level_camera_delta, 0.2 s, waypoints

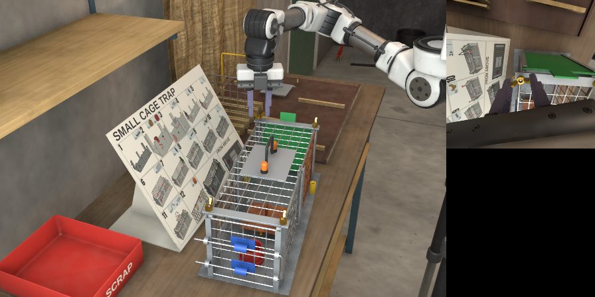R 79 548 1111, 0 100 0, 100 0 0, 31. Base. Camera 732, -1 51 86, 100 2 0

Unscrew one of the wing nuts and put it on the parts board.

R500499499499445500470 B500499500
